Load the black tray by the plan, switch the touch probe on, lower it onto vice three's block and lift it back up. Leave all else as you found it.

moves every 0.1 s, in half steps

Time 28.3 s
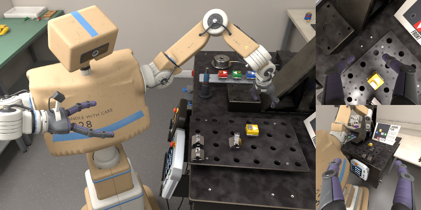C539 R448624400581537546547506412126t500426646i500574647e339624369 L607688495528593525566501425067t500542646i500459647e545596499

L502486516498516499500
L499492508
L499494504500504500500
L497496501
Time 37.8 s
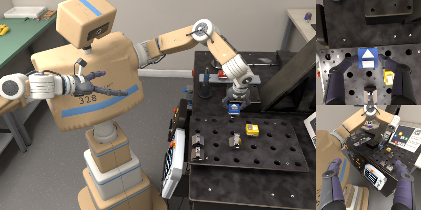C539 R451624446572537558561506421126t500426646i500574647e348624398 L575697495504595531599500486043t500529646i500470647e538611513

L491500494e499512487
hold
hold
hold
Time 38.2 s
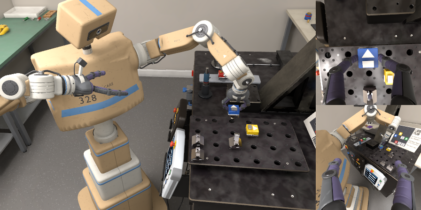C539 R451624446572537558561506421126t500426646i500574647e348624398 L575697495504595531599500488043t500529646i500470647e539613512

L495500502499502502500
L494506504
L494518504e500506494
L495526502e501510492
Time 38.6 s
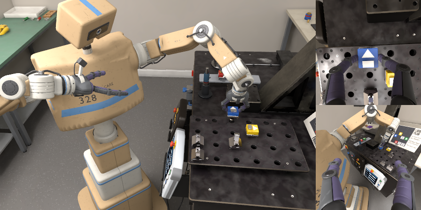C539 R451624446572537558561506421126t500426646i500574647e348624398 L574701495503595531599501487043t500529646i500470647e539613513

L496530500e504518491
L497530501e506522491
L497524501e505520493
L497516501e502514494
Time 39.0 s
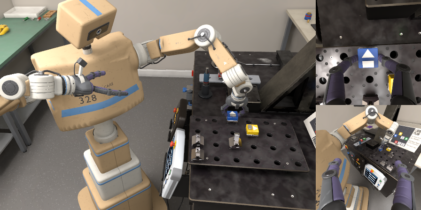C539 R451624446572537558561506421126t500426646i500574647e348624398 L574708495503595531599501487043t500529646i500470647e540617512

L496508500e500510494
L496502500e498506493
L496498500e498504493
Le498504493
